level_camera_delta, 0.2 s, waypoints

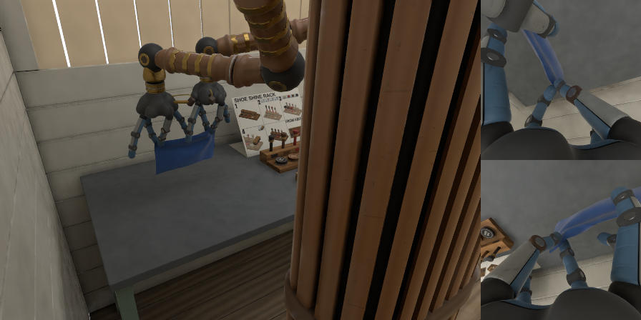R -121 390 1119, -4 100 6, -83 -7 56, 0, tips 0 -11 182, 115 0 177, 0 7 183, -116 0 177. L -276 397 1001, -4 100 6, 78 7 -63, 1, tips 0 -5 177, 120 0 176, 0 -25 176, -116 0 177. Base. Camera 640, -1 42 91, 100 1 0

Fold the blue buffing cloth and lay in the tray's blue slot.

R501500501500500500500t500517490i500500500m500479489r500500500 L501500501500501500499t500497498i500500500m499508497r499500500 B499488500
